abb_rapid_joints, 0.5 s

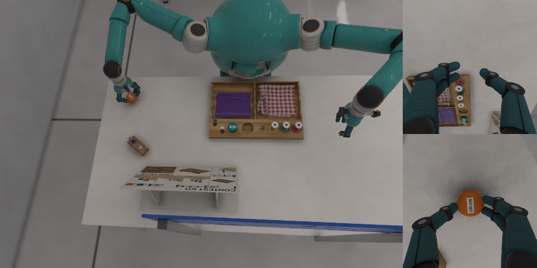R joints 115 144 -106 118 -82 74 40, 243 -575 33, 0 0 -100, -71 71 0, 42, tips 0 -30 145, 12 30 147, -12 28 146. L joints 118 98 -72 111 -71 98 38, 450 341 174, 0 0 -100, 100 -8 0, 36, tips 0 27 146, 12 -26 147, -12 -27 146. Torso joints 367. Base. Camera 884 -85 1216, -35 -10 -93, -5 99 -9
T_ROB_R: MoveAbsJ [114.9,144.3,-106.4,117.6,-81.7,74.2,39.9], vmax, fine, tool0;
T_ROB_R: g_MoveTo 42.0;
T_ROB_R: Set_thumb [0.0,-29.8,145.0];
T_ROB_R: Set_index [11.5,30.1,146.6];
T_ROB_R: Set_middle [-11.5,28.4,146.3];
T_ROB_L: MoveAbsJ [118.4,97.6,-72.1,111.4,-71.0,97.7,37.9], vmax, fine, tool0;
T_ROB_L: g_MoveTo 36.3;
T_ROB_L: Set_thumb [0.0,27.1,145.8];
T_ROB_L: Set_index [11.5,-26.0,146.6];
T_ROB_L: Set_middle [-11.5,-26.6,146.2];
Set_torso [367.2];
Set_base [0.0,0.0,0.0];

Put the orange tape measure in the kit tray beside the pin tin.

T_ROB_R: MoveAbsJ [114.2,145.1,-102.6,117.6,-79.9,77.1,39.4], vmax, fine, tool0;
T_ROB_R: g_MoveTo 27.2;
T_ROB_R: Set_thumb [0.0,-16.5,141.6];
T_ROB_R: Set_index [11.5,19.5,144.7];
T_ROB_R: Set_middle [-11.5,18.7,144.3];
T_ROB_L: g_MoveTo 36.5;
T_ROB_L: Set_thumb [0.0,27.2,145.8];
T_ROB_L: Set_index [11.5,-26.7,146.6];
T_ROB_L: Set_middle [-11.5,-26.5,146.3];
